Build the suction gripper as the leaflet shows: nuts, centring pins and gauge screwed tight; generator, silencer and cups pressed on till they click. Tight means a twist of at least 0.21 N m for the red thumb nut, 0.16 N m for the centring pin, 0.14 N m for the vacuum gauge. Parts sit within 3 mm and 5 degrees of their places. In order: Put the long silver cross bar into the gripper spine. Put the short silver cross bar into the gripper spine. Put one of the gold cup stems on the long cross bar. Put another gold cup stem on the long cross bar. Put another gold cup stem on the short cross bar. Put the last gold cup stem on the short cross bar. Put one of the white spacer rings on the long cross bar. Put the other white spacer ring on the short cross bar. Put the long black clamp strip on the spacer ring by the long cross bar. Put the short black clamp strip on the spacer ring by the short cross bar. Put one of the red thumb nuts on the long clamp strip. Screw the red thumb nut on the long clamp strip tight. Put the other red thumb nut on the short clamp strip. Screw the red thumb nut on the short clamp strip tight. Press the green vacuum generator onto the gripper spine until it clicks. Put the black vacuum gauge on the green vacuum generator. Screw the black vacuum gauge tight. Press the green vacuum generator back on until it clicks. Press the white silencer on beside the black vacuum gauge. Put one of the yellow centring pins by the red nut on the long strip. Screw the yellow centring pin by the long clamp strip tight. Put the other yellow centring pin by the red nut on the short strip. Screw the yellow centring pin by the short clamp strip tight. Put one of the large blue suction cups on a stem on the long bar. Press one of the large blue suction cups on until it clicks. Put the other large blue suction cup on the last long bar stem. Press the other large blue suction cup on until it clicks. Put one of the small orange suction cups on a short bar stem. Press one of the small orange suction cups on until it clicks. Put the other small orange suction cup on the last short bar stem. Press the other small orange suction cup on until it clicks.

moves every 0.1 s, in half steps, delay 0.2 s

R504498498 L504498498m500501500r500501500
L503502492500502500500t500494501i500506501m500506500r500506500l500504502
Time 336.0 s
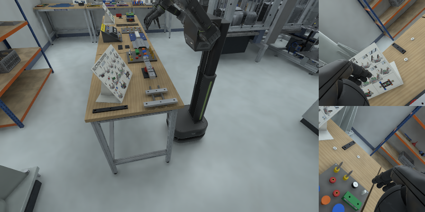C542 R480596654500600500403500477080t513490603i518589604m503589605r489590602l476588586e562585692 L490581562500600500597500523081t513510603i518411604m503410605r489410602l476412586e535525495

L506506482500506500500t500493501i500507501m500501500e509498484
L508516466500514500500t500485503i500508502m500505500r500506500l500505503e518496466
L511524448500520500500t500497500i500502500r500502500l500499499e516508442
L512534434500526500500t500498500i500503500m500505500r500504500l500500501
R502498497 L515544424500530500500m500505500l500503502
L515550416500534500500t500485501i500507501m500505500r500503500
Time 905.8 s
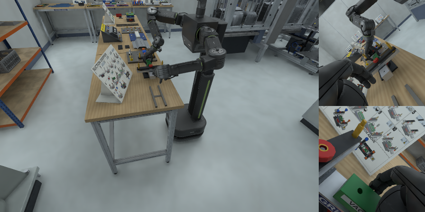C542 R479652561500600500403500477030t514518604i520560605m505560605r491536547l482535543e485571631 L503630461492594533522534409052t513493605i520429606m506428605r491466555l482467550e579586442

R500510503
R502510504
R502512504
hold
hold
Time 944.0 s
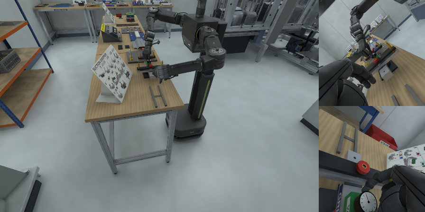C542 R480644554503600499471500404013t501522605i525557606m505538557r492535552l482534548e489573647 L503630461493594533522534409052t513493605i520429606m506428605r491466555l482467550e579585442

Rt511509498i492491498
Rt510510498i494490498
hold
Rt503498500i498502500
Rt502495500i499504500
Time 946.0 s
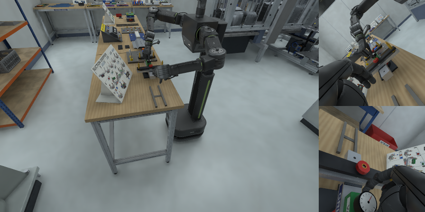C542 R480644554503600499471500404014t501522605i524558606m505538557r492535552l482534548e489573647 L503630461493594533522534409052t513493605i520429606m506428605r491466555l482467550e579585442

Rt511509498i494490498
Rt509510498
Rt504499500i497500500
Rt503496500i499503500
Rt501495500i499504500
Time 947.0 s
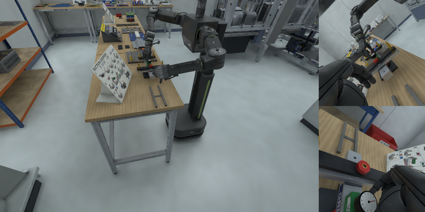C542 R480644554503600499471500404024t507514605i518564606m505538557r492535552l482534548e489573647 L503630461493594533522534409052t513493605i520429606m506428605r491466555l482467550e579585442

Rt501511500i500490499
Rt507512500i494488498
Rt509508500i493490498
Rt508506500
Rt509505500i493492498
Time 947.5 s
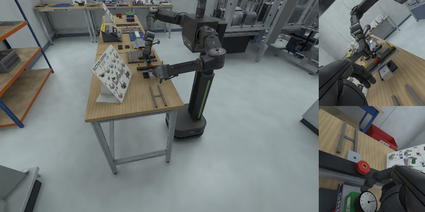C542 R480644554503600499471500404009t497524605i529555606m505538557r492535552l482534548e489573647 L503630461493594533522534409052t513493605i520429606m506428605r491466555l482467550e579585442

Rt510505499i493492497
Rt511505499i492492497
Rt512506498i492492497
Rt512507498i492491497
Rt511509498i492490498
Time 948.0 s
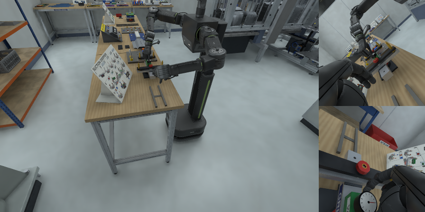C542 R480644554503600499471500404015t503521605i523559606m505538557r492535552l482534548e489573647 L503630461493594533522534409052t513493605i520429606m506428605r491466555l482467550e579585442

Rt510510498
Rt506499500i496500500
Rt503497500i498502500
Rt502495500i499504500
Rt499496500i501503500
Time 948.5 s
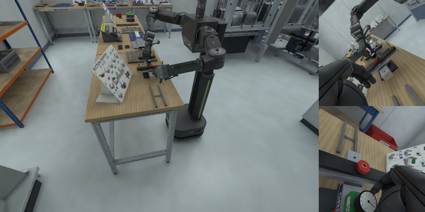C542 R480644555503600499471500404020t513517605i512562606m505538557r492535552l482534548e489573647 L503630461493594533522534409052t513493605i520429606m506428605r491466555l482467550e579585442

Rt492498500i508501500
Rt485503500i514497500
Rt482507500i516493500
Rt488509499i511492499
Rt497510500i503491499
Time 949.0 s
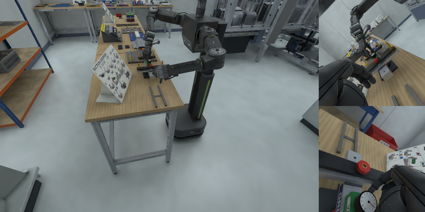C542 R480644555503600499471500404023t503514605i522563606m505538557r492535552l482534548e489573647 L503630461493594533522534409052t513493605i520429606m506428605r491466555l482467550e579585442

Rt505512500i496490498
Rt508512500i493488498
Rt509507500i494491498
Rt509505500i494491498
Rt510505499i493492497
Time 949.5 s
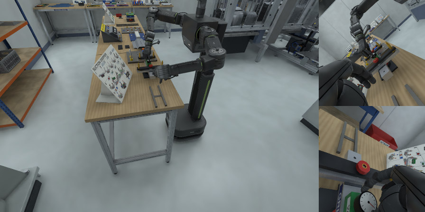C542 R480644554503600499471500404009t497525605i528556606m505538557r492535552l482534548e489573647 L503630461493594533522534409052t513493605i520429606m506428605r491466555l482467550e579585442

Rt511505499i492492497
Rt511506498i491492497
Rt512507498i492491497
Rt512508498i492490498
Rt511509498i494490498
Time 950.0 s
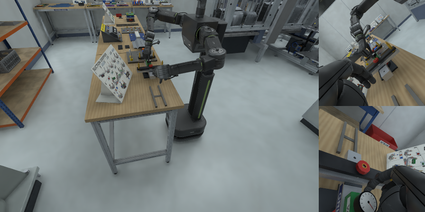C542 R480644554503600499471500404016t504520605i521560606m505538557r492535552l482534548e489573647 L503630461493594533522534409052t513493605i520429606m506428605r491466555l482467550e579585442

Rt509510498
Rt504499500i498501500
Rt503496500i499504500
Rt501495500
Rt495497500i504502500
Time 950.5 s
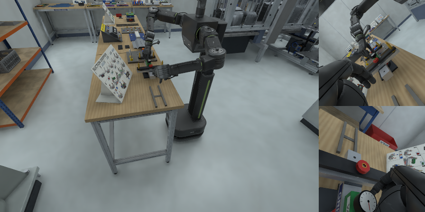C542 R480644555503600499471500404020t513517605i512562606m505538557r492535552l482534548e489573647 L503630461493594533522534409052t513493605i520429606m506428605r491466555l482467550e579585442

Rt487500500i512499500
R500500503t483505500i517495500
Rt485507499i515493500
Rt493509499i506492499
Rt502511500i498490499
